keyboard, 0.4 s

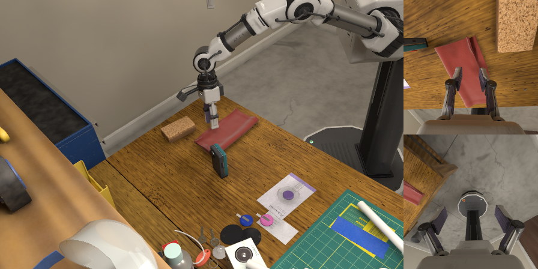R -30 628 1381, 0 100 0, 4 0 100, 96. L -57 853 965, 0 98 -21, -38 19 91, 36. Camera 915, -7 68 73, 99 11 0

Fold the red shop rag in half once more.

L> d46 r2 w35 i1 e27 l2
